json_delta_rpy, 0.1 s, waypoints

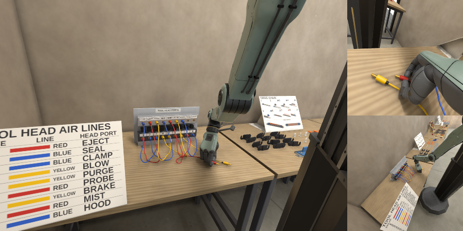R 210 -333 -2, -16 1 -99, 11 99 -1, 0, tips 22 41 128, 24 68 130, 8 52 85, -13 48 75. Base. Camera 103 386 491, 41 -85 -32, -89 -45 6

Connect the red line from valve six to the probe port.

{"arm": {"position": {"x": -0.6, "y": 0.2, "z": 13.3}, "rotation": {"roll": -0.4, "pitch": 0.1, "yaw": 0.5}, "thumb": {"thumb_x": 1.0, "thumb_y": 6.0, "thumb_z": -2.0}, "index": {"index_x": 0.8, "index_y": -4.7, "index_z": -2.4}, "middle": {"middle_x": -0.3, "middle_y": 0.3, "middle_z": -5.5}, "ring": {"ring_x": 0.0, "ring_y": 1.0, "ring_z": -4.0}}, "base": {"forward": -1.0, "left": 0.0, "turn_left": 0.0}}
